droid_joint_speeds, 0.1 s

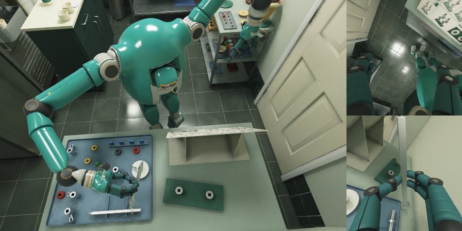R joints 21 91 -23 90 165 -44 -35, 507 -385 219, 58 74 -33, 74 -33 58, 5, tips 0 -12 144, 12 11 146, -12 10 146. L joints 12 132 20 115 -43 88 -55, 300 321 360, 0 0 -100, 0 -100 0, 126, tips 0 75 145, 12 -74 147, -12 -74 147. Torso joints 481. Base. Camera 703 -310 939, -44 26 -86, 55 84 -3

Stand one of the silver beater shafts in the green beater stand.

[-0.10, -0.30, 0.22, 0.07, -0.01, 0.15, 0.49, 1.00, 0.000, 0.000, 0.000, 0.000, 0.000, 0.000, 0.000, 0.000, 0.000, 0.00, 0.00, 0.00, 0.00, 0.00, 0.00, 0.00, 0.00, 0.000, 0.000, 0.000, 0.000, 0.000, 0.000, 0.000, 0.000, 0.000, 0.000, 0.000, 0.000, 0.00]
